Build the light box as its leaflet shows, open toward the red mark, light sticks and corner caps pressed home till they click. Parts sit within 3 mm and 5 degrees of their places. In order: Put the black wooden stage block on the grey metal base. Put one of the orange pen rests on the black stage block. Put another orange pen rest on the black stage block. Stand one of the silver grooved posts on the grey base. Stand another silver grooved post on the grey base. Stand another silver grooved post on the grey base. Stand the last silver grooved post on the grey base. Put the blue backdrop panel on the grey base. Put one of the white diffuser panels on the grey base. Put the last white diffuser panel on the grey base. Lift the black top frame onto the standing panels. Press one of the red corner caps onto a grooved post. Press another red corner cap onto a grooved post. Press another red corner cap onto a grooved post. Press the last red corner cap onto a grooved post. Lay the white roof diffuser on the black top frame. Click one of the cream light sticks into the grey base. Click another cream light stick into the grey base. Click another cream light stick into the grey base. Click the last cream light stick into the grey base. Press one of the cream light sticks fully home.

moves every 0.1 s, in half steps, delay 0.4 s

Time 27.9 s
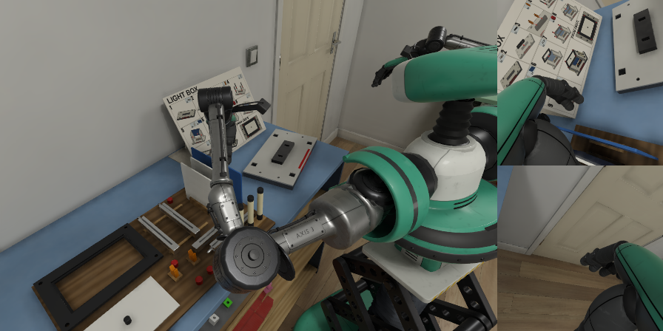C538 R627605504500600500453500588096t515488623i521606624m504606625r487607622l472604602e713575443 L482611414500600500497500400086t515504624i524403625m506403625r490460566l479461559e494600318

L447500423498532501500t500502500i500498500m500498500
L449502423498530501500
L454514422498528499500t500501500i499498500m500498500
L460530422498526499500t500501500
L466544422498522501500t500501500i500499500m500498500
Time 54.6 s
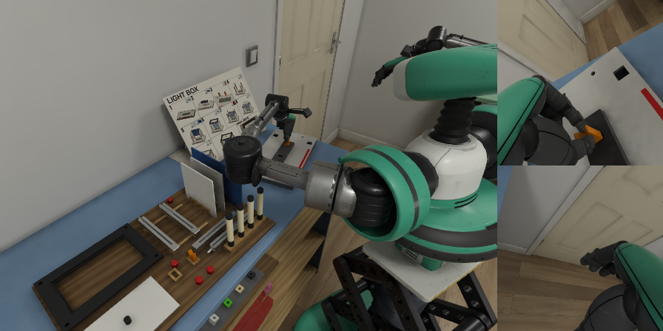C538 R627605504500600500453500588096t515488623i521606624m504606625r487607622l472604602e713574443 L536650491500600500457500410000t517463624i516444625m506455563r490457556l478458551e493603391

L498514499
hold
L499514498
hold
L496514499
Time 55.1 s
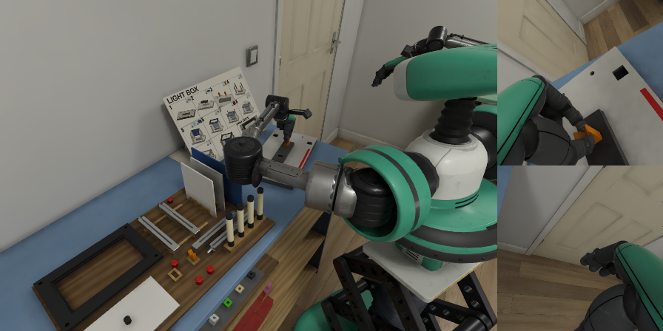C538 R628605504500600500453500588096t515488623i521606624m504606625r487607622l472604602e713574443 L536651491500600501456501410000t516462624i516443625m506455563r490457556l478458551e493604391

hold
hold
hold
hold
L500498500
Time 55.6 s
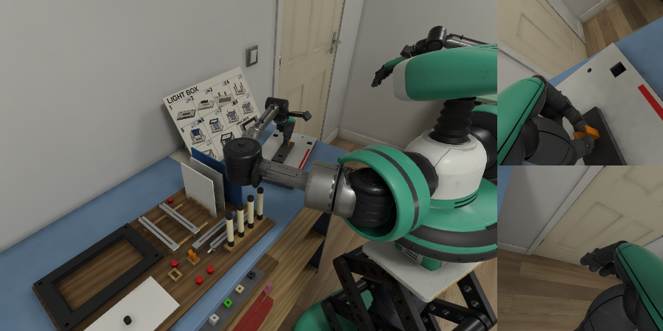C538 R627605504500600500453500588096t515488623i521606624m504606625r487607622l472604602e713574443 L536653491500600500457500410000t516463624i516443625m506455563r490457556l478458551e493605391

L500498500
hold
hold
hold
L500500500
